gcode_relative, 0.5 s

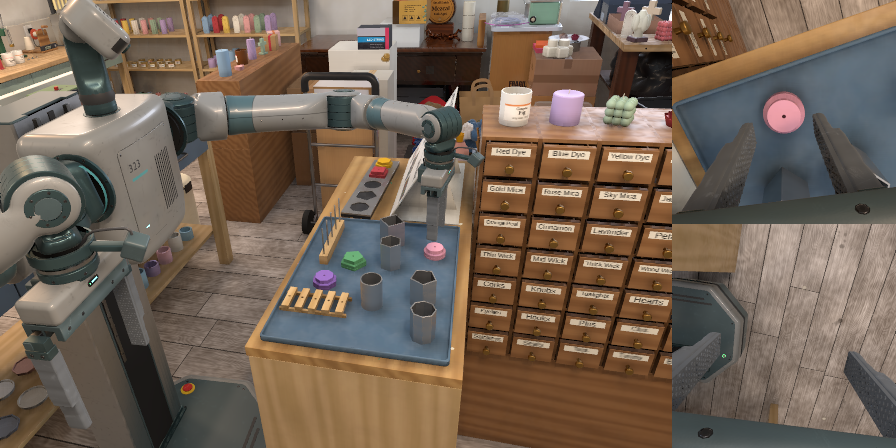R 306 -472 238, 0 0 -100, 0 -100 0, 128. L 716 194 84, 0 0 -100, -24 -97 0, 59. Camera 703 -872 715, -18 85 -50, 98 18 -6

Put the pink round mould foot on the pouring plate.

T2 G91 G1 X0.1 Y0.8 Z-37.3 A0.2 B0.1 C-0.3 S59.3
